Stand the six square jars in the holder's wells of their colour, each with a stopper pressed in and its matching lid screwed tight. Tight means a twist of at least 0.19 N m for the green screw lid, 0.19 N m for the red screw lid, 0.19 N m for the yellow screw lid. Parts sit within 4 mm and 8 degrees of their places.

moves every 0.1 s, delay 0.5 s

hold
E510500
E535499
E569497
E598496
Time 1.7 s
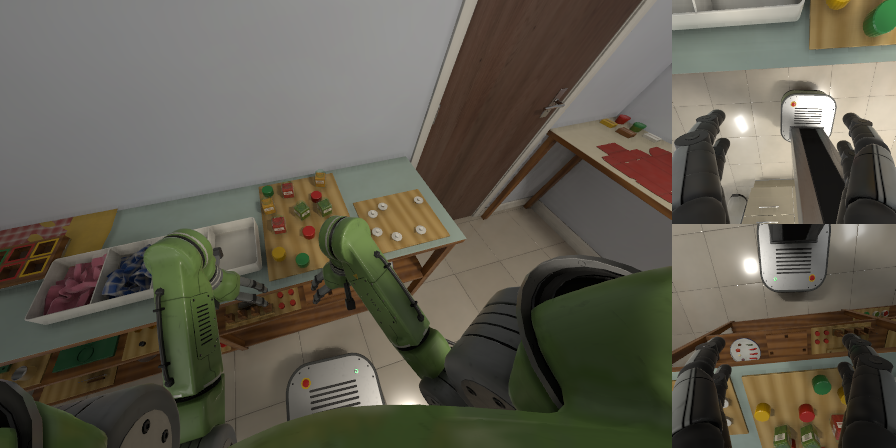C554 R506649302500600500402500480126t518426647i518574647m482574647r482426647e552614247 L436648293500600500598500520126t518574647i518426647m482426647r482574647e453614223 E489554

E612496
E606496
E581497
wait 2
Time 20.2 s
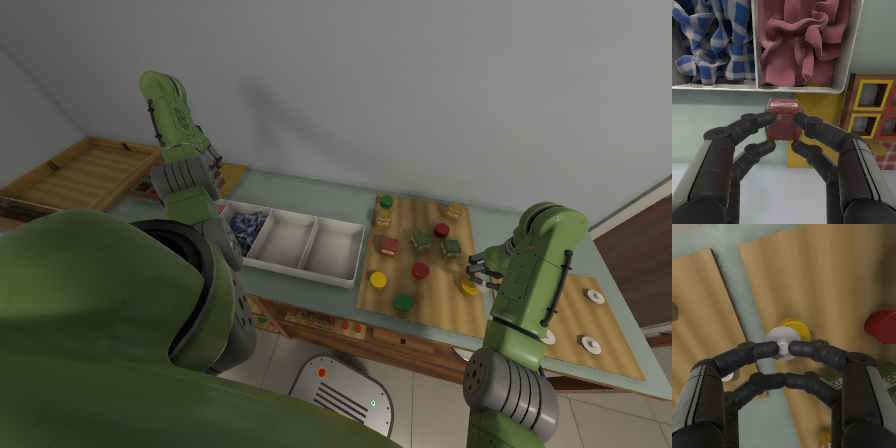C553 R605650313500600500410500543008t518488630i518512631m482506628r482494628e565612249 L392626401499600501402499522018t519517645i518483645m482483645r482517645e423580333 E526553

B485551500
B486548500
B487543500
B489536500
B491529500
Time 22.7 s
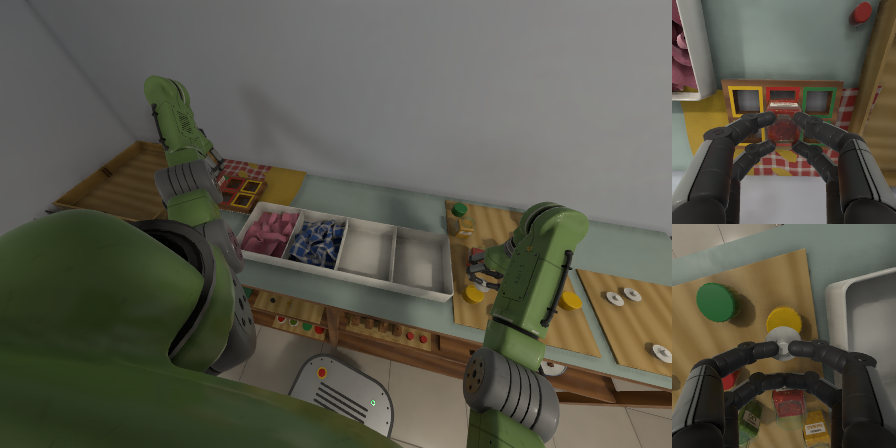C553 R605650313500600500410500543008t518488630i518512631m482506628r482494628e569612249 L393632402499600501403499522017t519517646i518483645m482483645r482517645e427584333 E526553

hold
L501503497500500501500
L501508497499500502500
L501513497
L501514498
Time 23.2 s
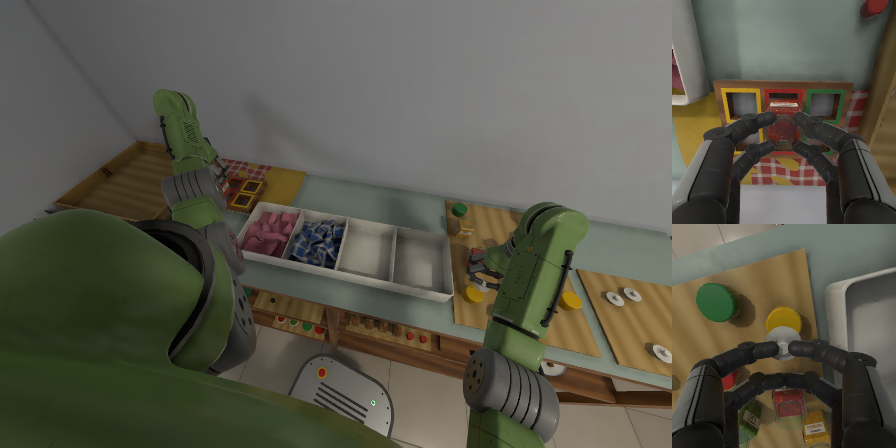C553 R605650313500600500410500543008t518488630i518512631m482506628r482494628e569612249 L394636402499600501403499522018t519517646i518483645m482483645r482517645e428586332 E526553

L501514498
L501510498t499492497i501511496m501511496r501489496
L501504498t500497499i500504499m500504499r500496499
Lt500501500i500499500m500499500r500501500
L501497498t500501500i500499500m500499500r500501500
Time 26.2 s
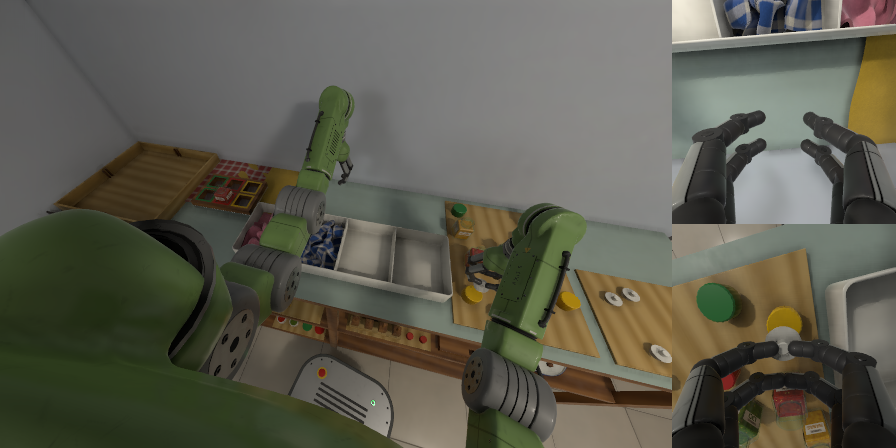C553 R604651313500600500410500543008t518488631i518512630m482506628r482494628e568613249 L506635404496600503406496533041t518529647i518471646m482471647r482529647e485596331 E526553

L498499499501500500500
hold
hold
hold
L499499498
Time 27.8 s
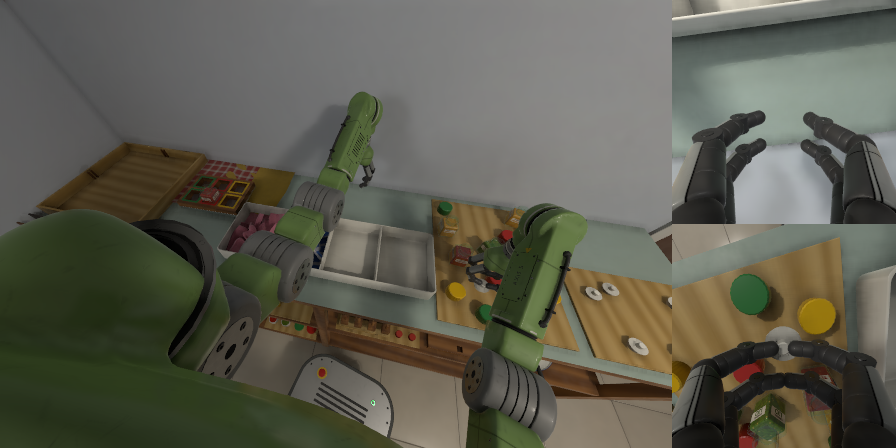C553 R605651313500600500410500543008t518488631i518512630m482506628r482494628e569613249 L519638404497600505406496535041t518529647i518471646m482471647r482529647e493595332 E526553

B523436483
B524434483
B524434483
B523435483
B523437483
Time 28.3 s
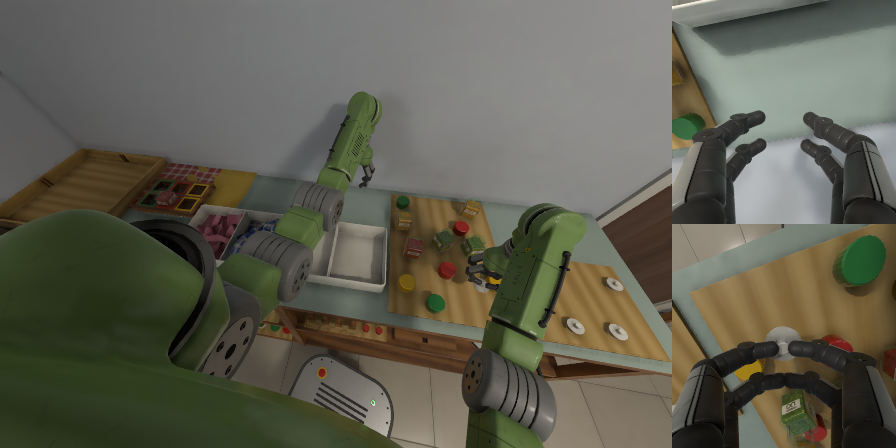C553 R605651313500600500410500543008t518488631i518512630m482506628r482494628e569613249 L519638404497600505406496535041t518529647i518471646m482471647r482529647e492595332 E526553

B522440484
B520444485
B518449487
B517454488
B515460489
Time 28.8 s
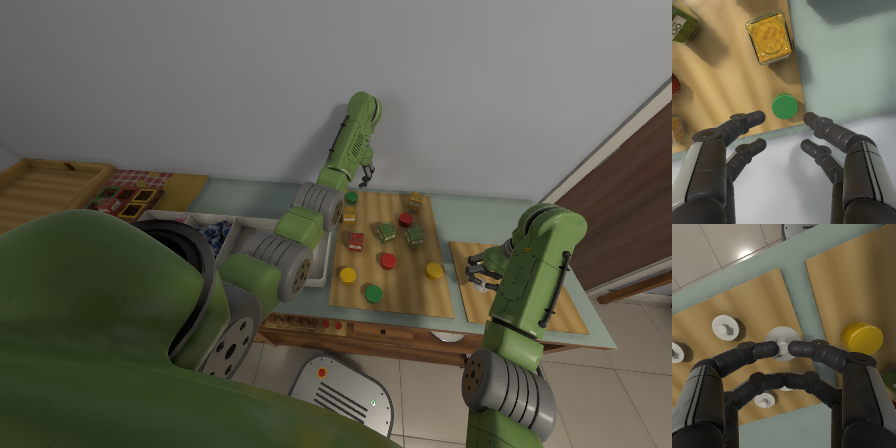C553 R604651313500600500410500543008t518488631i518512630m482506628r482494628e568613248 L518638404497600505406495535041t518529647i518471646m482471647r482529647e491595331 E526553

B512467491
B509475494
B506483496
B503491497
hold
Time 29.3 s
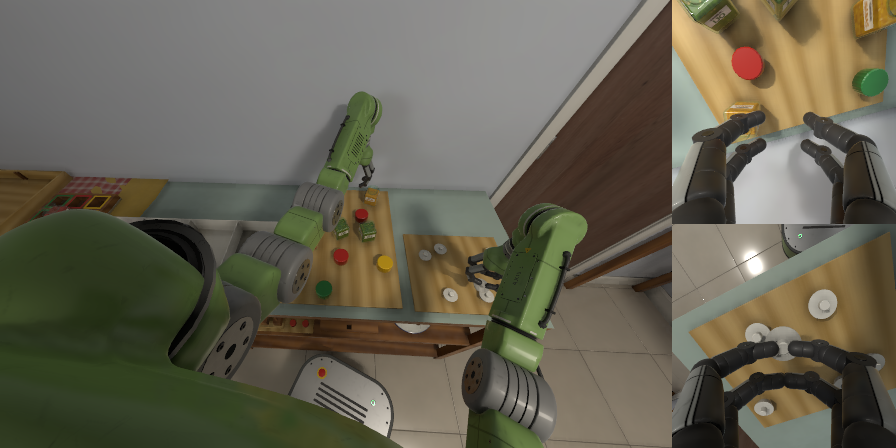C553 R604651313500600500410500543008t518488631i518512630m482506628r482494628e567613249 L518638404496600505406495535041t518529647i518471646m482471647r482529647e491595332 E526553

hold
hold
hold
hold
hold
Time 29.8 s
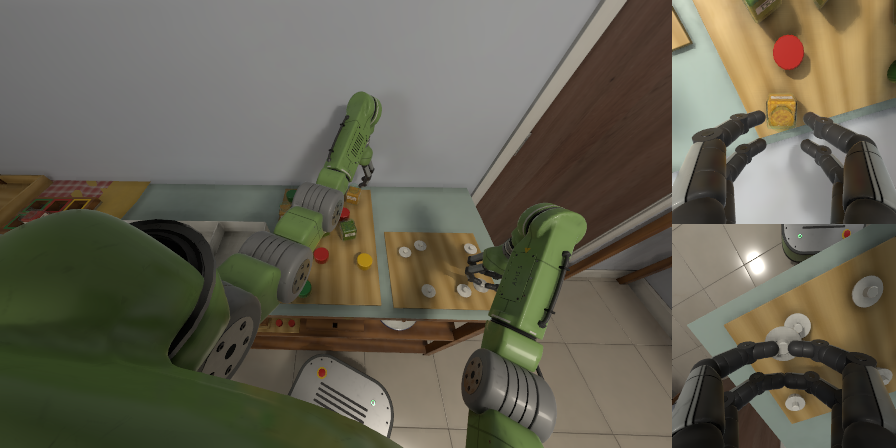C553 R604651313500600500410500543008t518488631i518512630m482506628r482494628e567613249 L518638404497600505406495535041t518529647i518471646m482471647r482529647e491595332 E526553

hold
hold
hold
R499494500 L500503499
R500489502 L501507500
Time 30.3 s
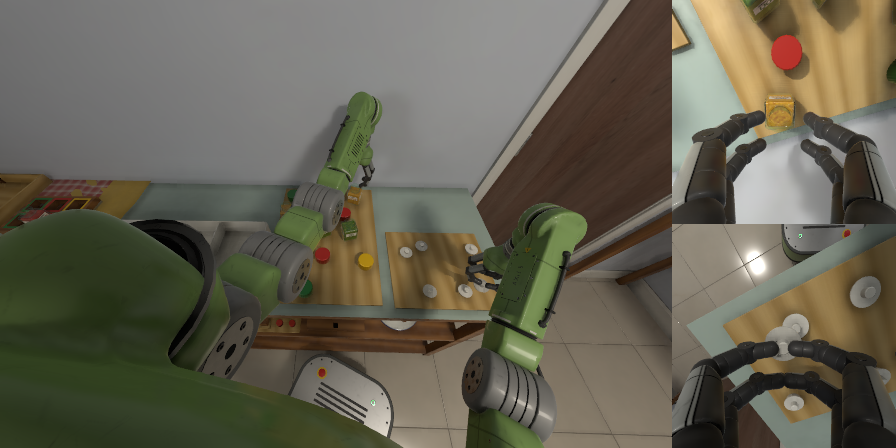C553 R604651313500600500410500543008t518488631i518512630m482506628r482494628e568613249 L518638404497600505406495535041t518529647i518471646m482471647r482529647e491595332 E526553

R501483508e504483509 L502510500500500499500e501501501
R501480512 L501512499e500506501
R501482512 L499514499e500509499
R500489508 L499516498t500496500i500503500m500503500r500496500e500508500
R500494504 L499511499t500491500i500508500m500509500r500491500e500503499
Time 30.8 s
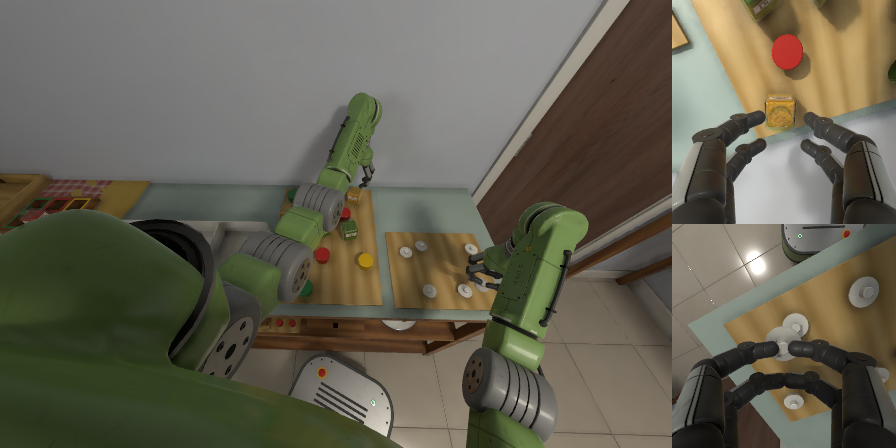C553 R604648313500600500410500543008t518488631i518512630m482506628r482494628e569611249 L519640404497600505406495535041t518529647i518471646m482471647r482529647e492596332 E526553

L499507498t500487500i500512500m500512500r500487500
L499502498t500488500i500512500m500513500r500488500
R499499498 L500500498t500494500i500505500m500506500r500494500
Lt500496498i500504498m500504498r500496498
L499499498t500491496i500511496m500512495r500489495
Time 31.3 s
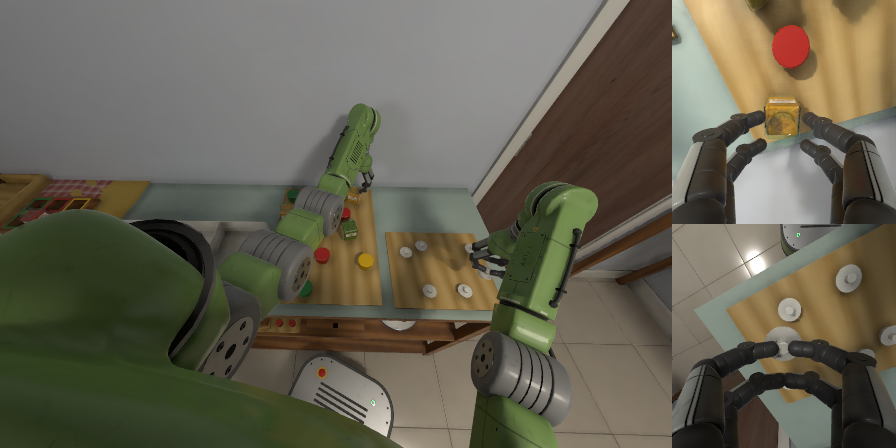C553 R605642318500600500410500543008t518488631i518512630m482506628r482494628e570604254 L519648404498600504406496535035t518525647i518474647m482474647r482525647e491599331 E526553

L497491499t500486494i500518493m500519492r500481492
Rt500507496i500488493m500494497 L492482499500499500500r500483493
L476473498501498500500t500489495i500515494m500516494r500486494
L458470498500497500500t500489496
L447473498500497500500t500488495i500517493m500517493r500485494
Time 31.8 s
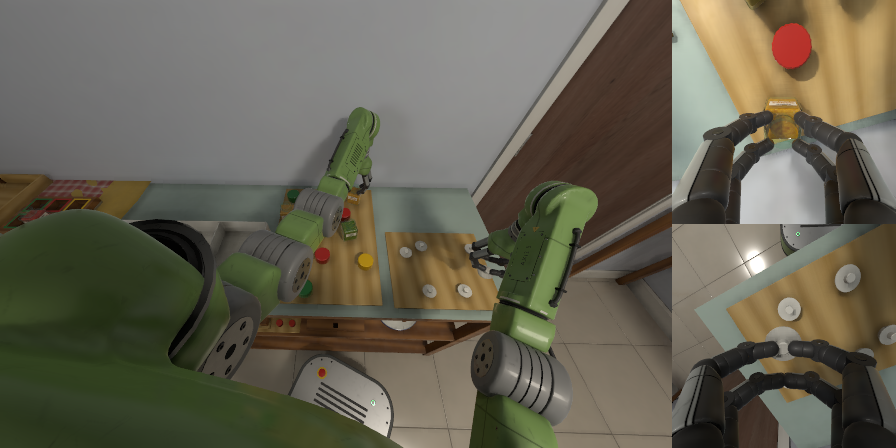C553 R605642319500600500410500543008t518488631i518512630m482506628r482494628e570605254 L519648404498600504406496535021t518517647i518480647m482481647r482517647e491600331 E526553

R499499499 L441478499500497500500t500487495i500519492m500520492r500483493
L440481499499496500500t499486495i500520492r500482493
L440481499499496501500t499486494m500520492r500482492
L440481499499496501500
L440482498499496501500
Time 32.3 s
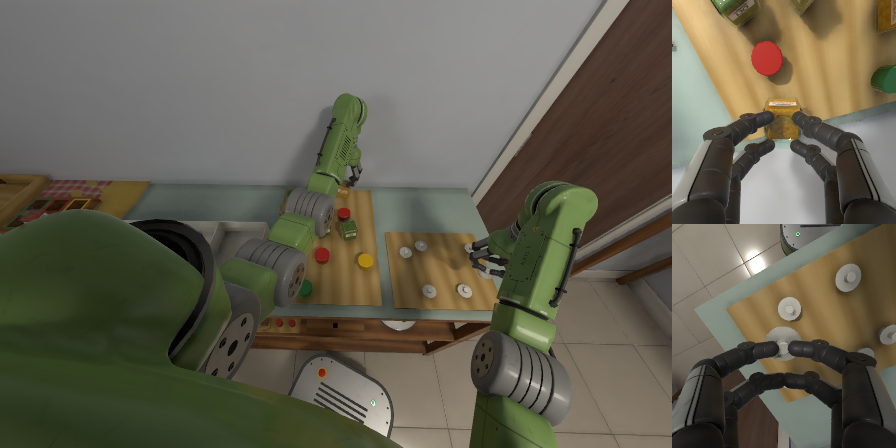C553 R605642318500600500410500543008t518488630i518512630m482506628r482494628e570605254 L503636404498600505405496531019t519516646i518481646m482482646r482516646e483599331 E526553

L441483498499496501500
L446486498500497500500
L461494499500498500500
L477502499
L491503498500499501500
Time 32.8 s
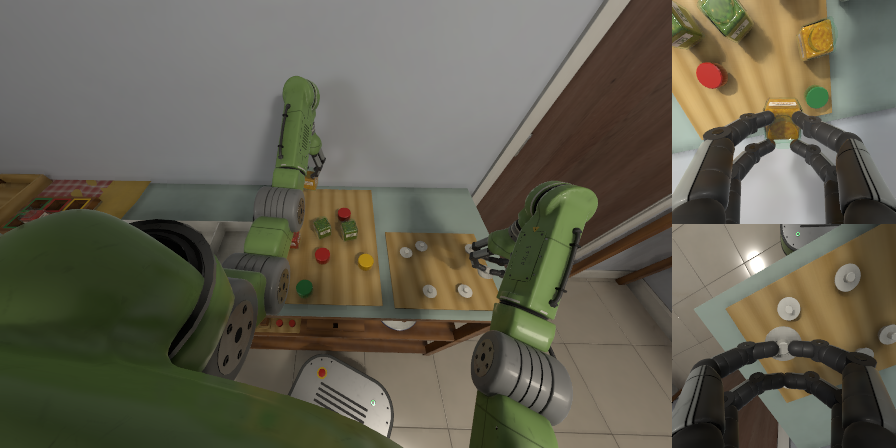C553 R605642319500600500410500543008t518488630i518512630m482506628r482494628e570605254 L471627404498600505403496524018t519516646i518481646m482483646r482515646e467594330 E526553

hold
L501498498
hold
hold
B499504501
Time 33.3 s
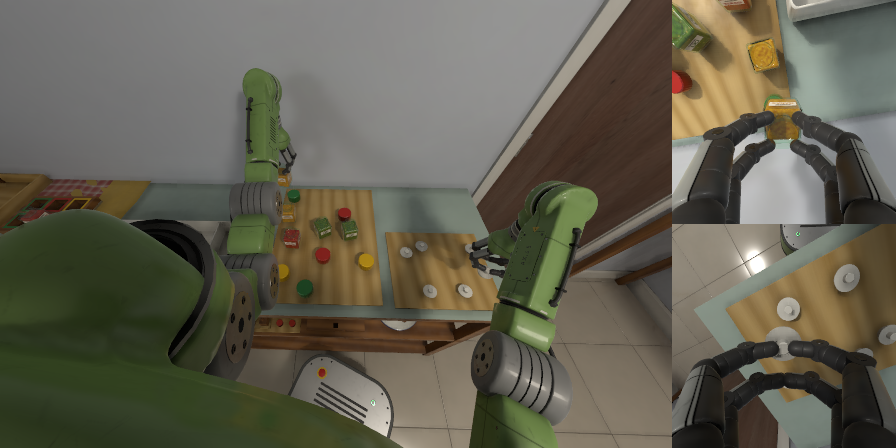C553 R605642319500600500410500543008t518488630i518512630m482506628r482494628e571605254 L453626404498600504402497521018t519516646i518481646m482483646r482515646e459592330 E526553

B496510502
B494517504
B491524506
B489531508
B486537510
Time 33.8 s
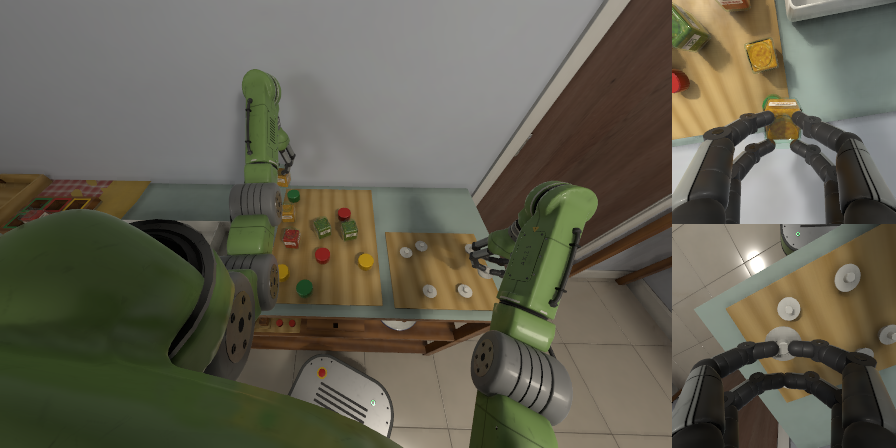C553 R605642319500600500410500543008t518488630i518512630m482506628r482494628e570605254 L453625404497600504402496521018t519516646i518481646m482483646r482515646e458593330 E526553

B484542511
B482547512
Li501520492m501520492r501482493 B481551513
B479555514
B478559515
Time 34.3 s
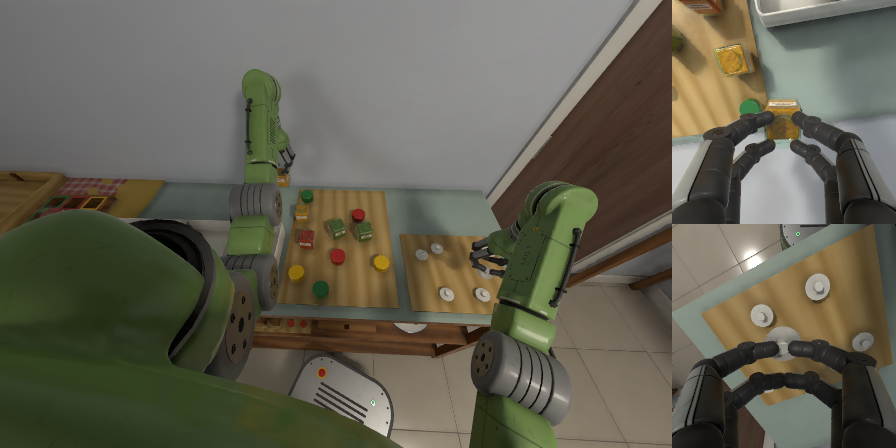C553 R605642318500600500410500543008t518488630i518512630m482506628r482494628e570605254 L453625404497600504402496521018t519516646i518481646m482483646r482515646e458593330 E526553

Li501520492m501520492r501482493 B477561516
Li501520492m501520492r501482493 B476562516
Li501520492m501520492r501482493 B475563516
Li501520492m501520492r501482493 B476563516
Li501520492m501520492r501482493 B477562516
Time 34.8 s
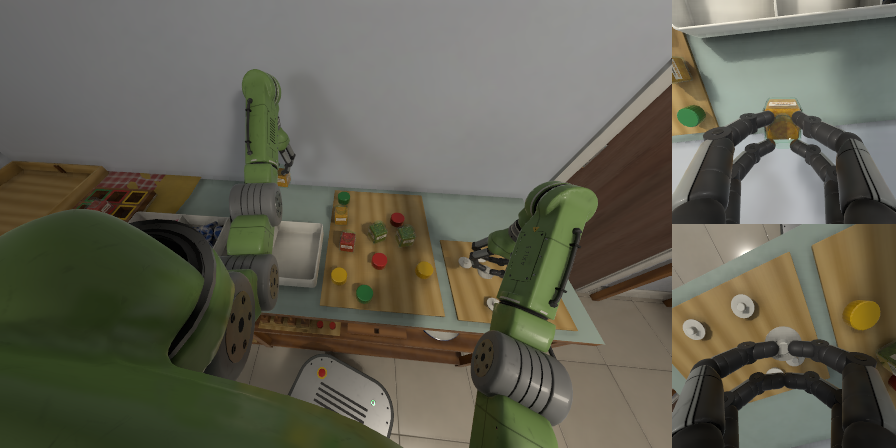C553 R605642318500600500410500543008t518488630i518512630m482506628r482494628e570605254 L453625404497600504402496521018t519516646i518481646m482483646r482515646e458593330 E526553

Li501520492m501520492r501482493 B477561516
Li502520492m502520492r502482493 B478558515
Li502520492m502520492r502482493 B479554514
Li502520492m502520492r502482493 B481550513
Li502520492m502520492r502482493 B483546512
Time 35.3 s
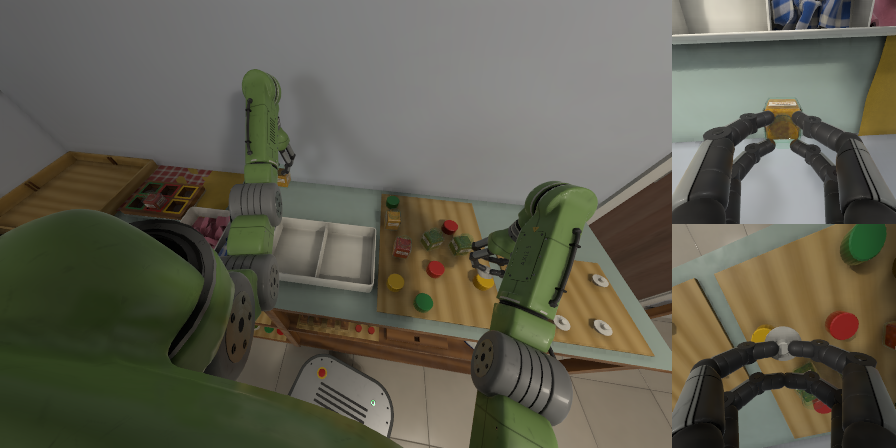C553 R605642319500600500410500543008t518488630i518512630m482506628r482494628e571605254 L453626404497600504402496521018t519516646i518481646m482483646r482515646e459593330 E526553

Li502520492m502520492r502482493 B485541510
Li502520492m502520492r502482493 B487536509
Li502520492m502520492r502482493 B489529507
Li502520492m502520492r502482493 B491522506
Li502520492m502520492r502482493 B494516504
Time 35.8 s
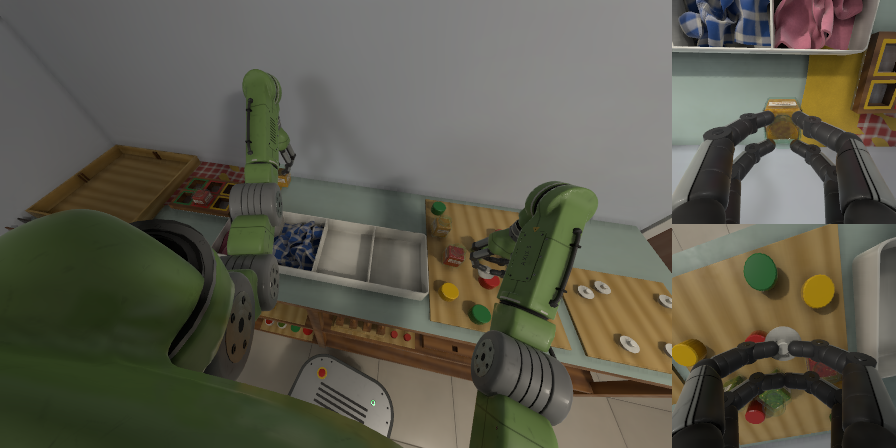C553 R606641318500600500410500543008t518488630i518512630m482506628r482494628e572605254 L454626404497600504402496521018t519516646i518481646m482483646r482515646e460592330 E526553

Li502520492m502520492r502482493 B497509502
Li502520492m502520492r502482493
Li502520492m502520492r502482493
Li502520492m502520492r502482493
Li502520492m502520492r502482493
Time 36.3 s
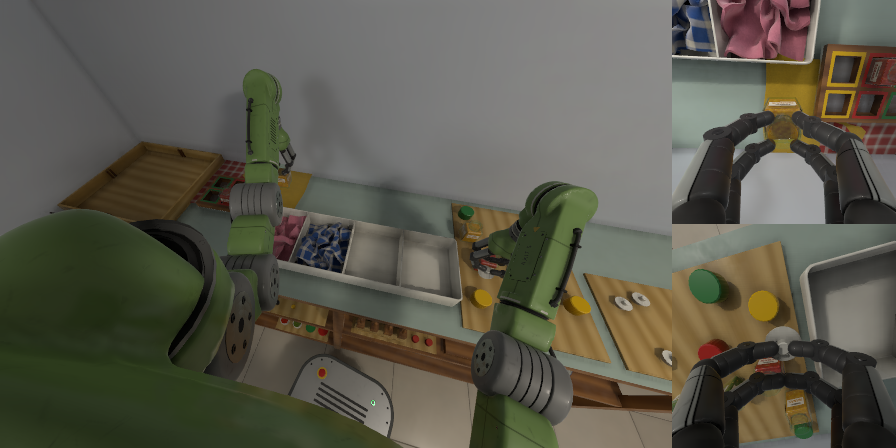C553 R606641318500600500410500543008t518488630i518512630m482506628r482494628e572605254 L454626404497600504402496521018t519516646i518481646m482483646r482515646e460592330 E526553

Li502520492m502520492r502482493
Li502520492m502520492r502482493
Li502520492m502520492r502482493
Lt498487495i502520492m502520492r502482493
Li502520492m502520492r502482493
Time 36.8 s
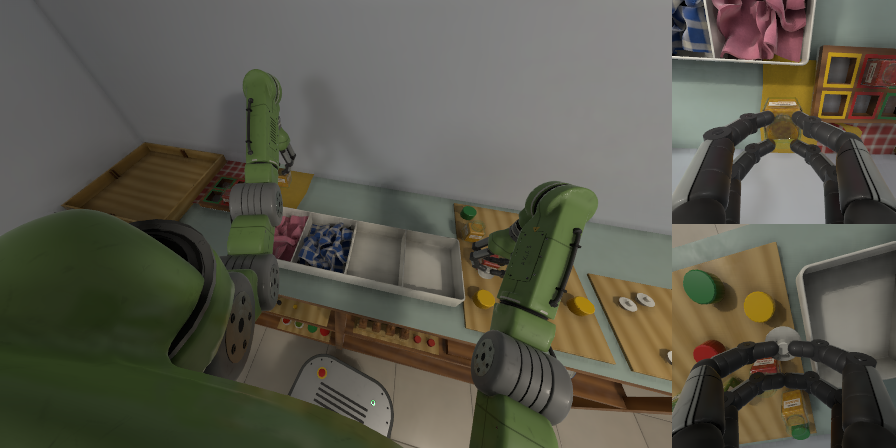C553 R605642319500600500410500543008t518488630i518512630m482506628r482494628e570605254 L453625404497600504402496521018t519516646i518481646m482483646r482515646e458593330 E526553

Li502520492m502520492r502482493
L496499499i502520491m502520491r502482492
L489501502t499486494i502520492m502520492r502482492
L477505506i502520492m502520492r502482492e489496507
L462509511i502519492m502520491r502482492e482492508
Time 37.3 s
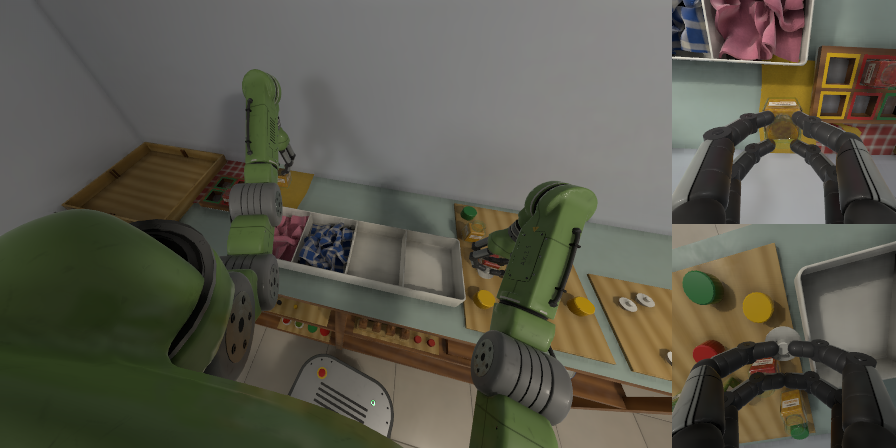C553 R605642319500600500410500543008t518488630i518512630m482506628r482494628e571605254 L453626404497600504402496521018t518516647i518482646m482482646r482515646e459593330 E526553

L452513515i502519492m502520491r502482492e476491511
L450516516501501500500i502519492m502520491r503482492
L457516513i502519492m502520492r503482492
L472514507i503519492m503520492r503482492
L488510502i503519492m503520492r503482492
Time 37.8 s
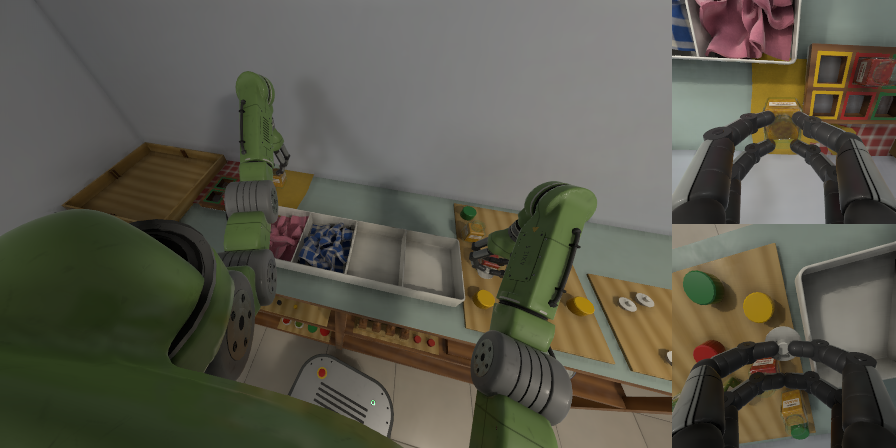C553 R605642319500600500410500543008t518488630i518512630m482506628r482494628e570605254 L443629408497600504402496521018t518516647i518482646m482483646r482515646e454591333 E526553

L497504499i503519492m503520492r503482492
Li503519492m503520492r503482492
L500498498i503519492m503520492r503482492
Li503519492m503520492r503482492
R503499497 L499500498500500501500i503519492m503520492r503482492
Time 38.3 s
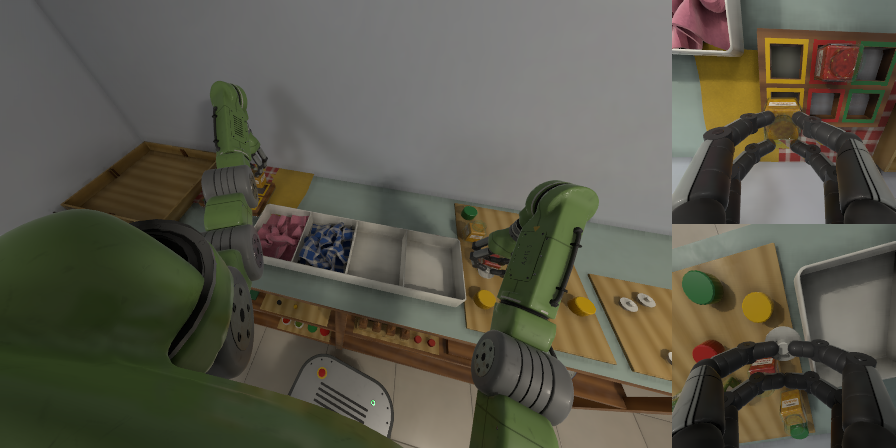C553 R605641318500600500410500543008t518488630i518512630m482506628r482494628e571604254 L425637414497600503402497522018t518516647i518482646m482483646r482515646e445588337 E526553

R511497492 L499504498499501501500i503519492m503520492r503482492
R524495486 L499509498498501500500i503519492m503520492r503482492
R538494478 L500514498i503519492m503520492r503482492
R548492472 L501515498i503519492m503520492r503482492
R553491470 L501512498i503519492m503520492r503482492
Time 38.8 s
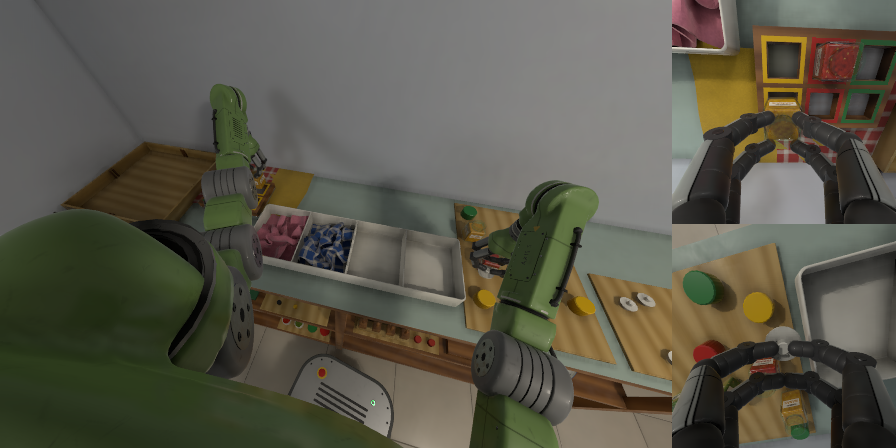C553 R606641318500600500410500543008t518488630i518512630m482506628r482494628e571604254 L424638414497600504402496522018t518516647i518482646m482483646r482515646e444589337 E526553

R554490469 L501508498t499492497i502511496m502511496r502490496
R554490469 Lt500499500i500501500m500501500r500499500
R553491470e527483496 L500498498t500501500i500499500m500499500r500501500e501500502
R552491471e528482496 L500498498t500501500i500499500m500499500r500501500e500499502
R545492475e525487497 L502494498t500502500i500498500m500498500r500502500e502498501
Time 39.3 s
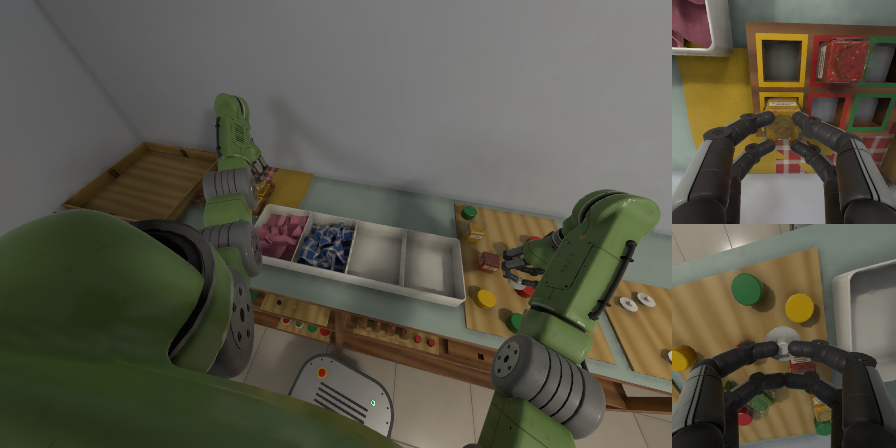C553 R626638307499600500410499543008t518488630i518512630m482506628r482494628e579600251 L424645414497600502403496523018t518516647i518482646m482483646r482515646e444590338 E526553

R532494481 L505486496t500503500i500498500m500498500r500502500
R518496488 L516481493t500509500i500492500m500492500r500509500
R507498494 L535481486t499511499i500490500m500490500r500511500
L550486481499500500500t500508499i500493500m500493500r500509500
L558492479t500503500i500498500
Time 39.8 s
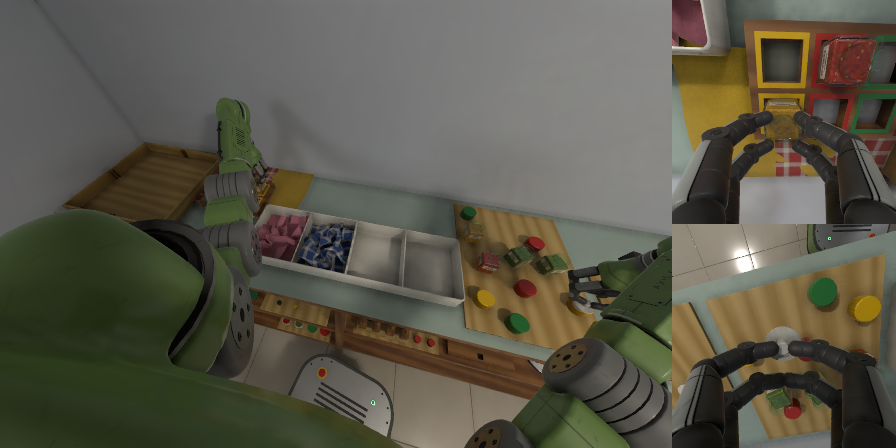C553 R654634292499600500410499543008t518488630i518512630m482506628r482494628e594593248 L424647414497600502403496523023t519519647i518479646m482480647r482518647e444592337 E526553

L560497479499499499500
L561499478
L560499478
L560498478498500499500
L560498478498499499500
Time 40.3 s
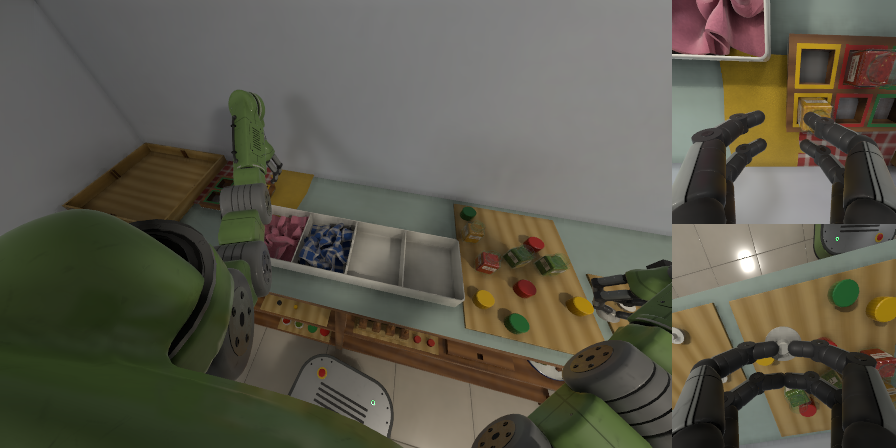C553 R659633289500600500410500543008t518488630i518512630m482506628r482494628e597592248 L443639407496600503403496522043t519530646i518470647m482471647r482529647e454599332 E526553

L561499478
L561499478
L560499479
L559498479499499499500
L558498479
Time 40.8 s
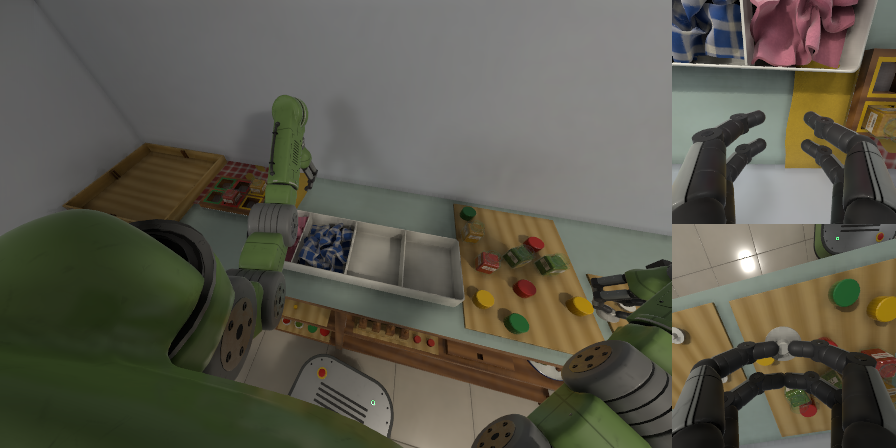C553 R659633289500600500410500543008t518488630i518512630m482506628r482494628e596592248 L476638396497600503402497521042t519529647i518471647m482471647r482529647e469603323 E526553

L558498478
L558498478499500499500
L558497479
L558498479
L558498479500499498500
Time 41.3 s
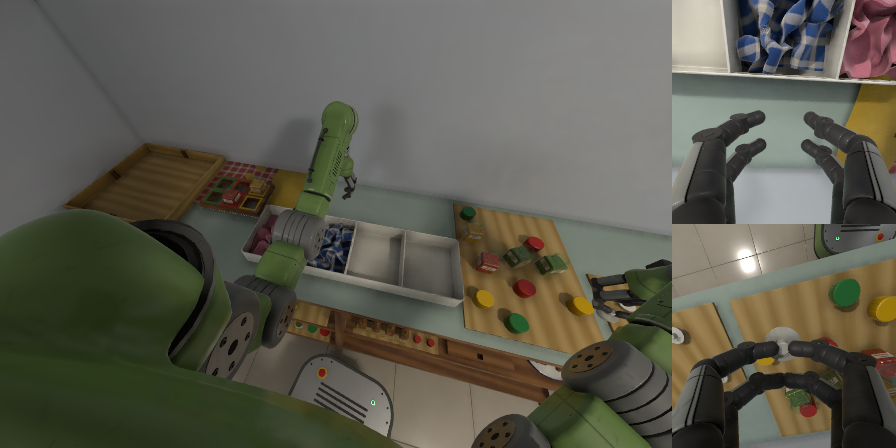C553 R658634289500600500410500543008t518488630i518512630m482506628r482494628e596592248 L509637386497600502402497520042t519529647i518471647m482471647r482529647e484603317 E526553

L558497479
L558497479
L558497479
L556498480500499499500
L555500480
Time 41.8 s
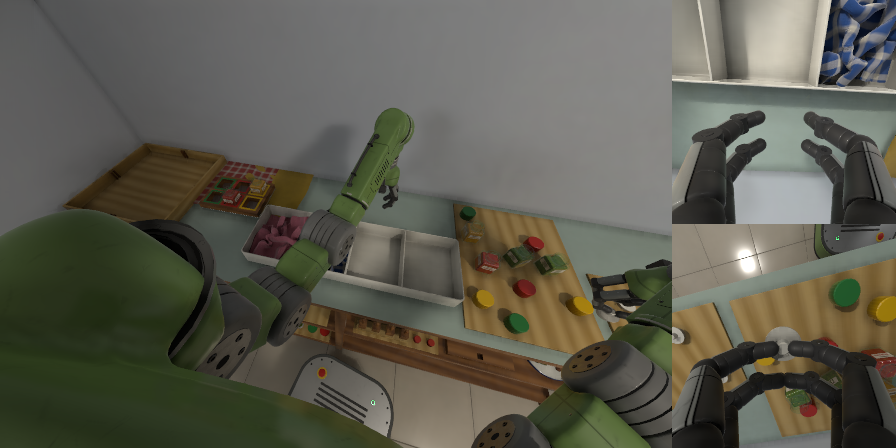C553 R658634289500600500410500543008t518488630i518512630m482506628r482494628e596592248 L541637374498600501402498519042t519529647i518471647m482471647r482529647e500601315 E526553

L546503483
L530507489
L514507494
L503504498
Le496490499
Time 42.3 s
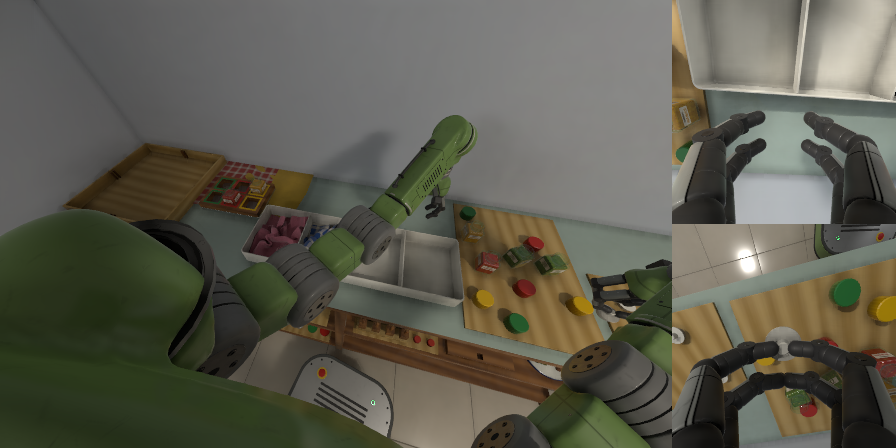C553 R658634289500600500410500543008t518488630i518512630m482506628r482494628e596592248 L573636363497600500402498518042t519529647i518471647m482471647r482529647e520595314 E526553

L497499500500500498500
hold
hold
hold
hold
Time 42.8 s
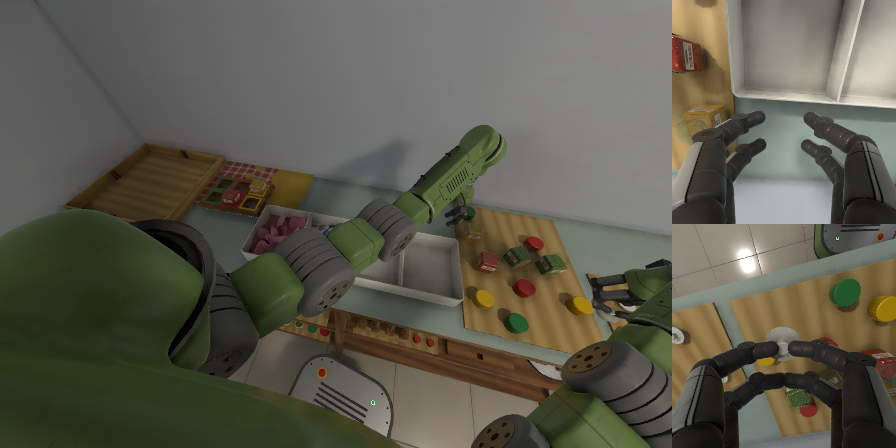C553 R658634289500600500410500543008t518488630i518512630m482506628r482494628e596592248 L583639361498600500402498518042t519529647i518471647m482471647r482529647e524590312 E526553

L496499500
R497498500 L495499500
L495499500
Ri500489494m500495497r500505497
hold
hold
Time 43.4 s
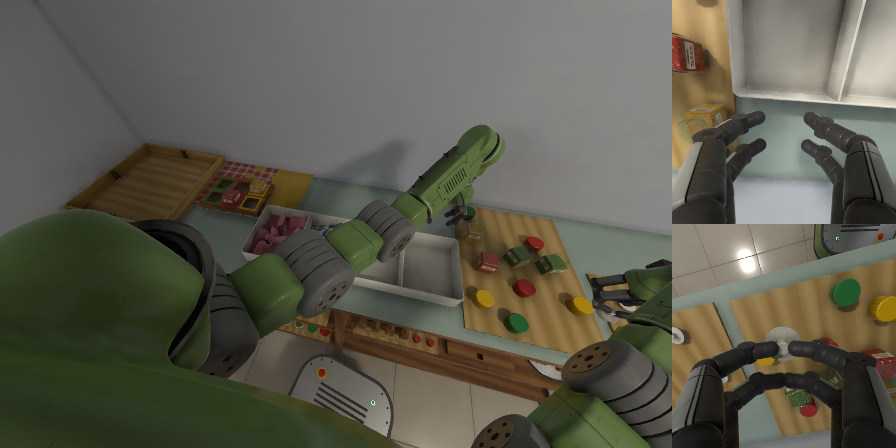C553 R658634289500600500410500543008t518488630i518512630m482506628r482494628e596592248 L583639361500600500402500518042t519529647i518471647m482471647r482529647e524591312 E526553

B501498500
B505490500
B511477500
B516465499
B520456499
